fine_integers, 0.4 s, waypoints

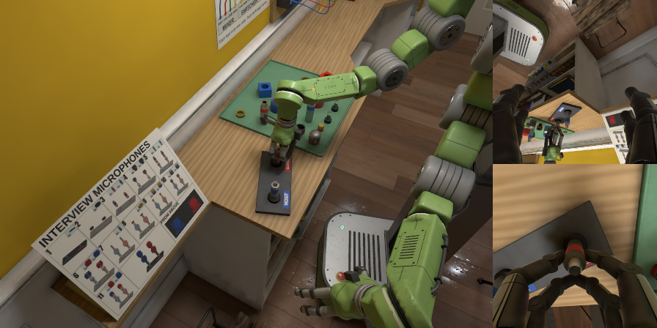R 469 27 69, 0 0 -100, -35 -94 0, 18, tips 18 -16 146, 18 17 146, -18 4 145, -18 -5 145. L 304 503 181, 26 -43 -87, 85 52 0, 126, tips 18 74 147, 18 -74 147, -18 -74 147, -18 74 147. Base. Camera 435 830 946, 12 -64 -76, -98 -20 0
46890,2736,6933,-30889,5657,-56,1785,1816,-1635,14622,1842,1749,14573,-1842,430,14524,-1842,-522,14516,30366,50301,18108,12984,23229,-3463,12610,1842,7401,14657,1842,-7409,14653,-1842,-7408,14653,-1842,7408,14654,0,0,0

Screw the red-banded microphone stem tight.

47199,3088,6636,-29616,10566,41,332,1865,900,13366,1842,-1774,12644,-1842,-2697,12283,-1842,2632,12359,30384,50280,18117,12988,23236,-3455,12610,1842,7401,14657,1842,-7409,14653,-1842,-7409,14653,-1842,7410,14653,12,7,0
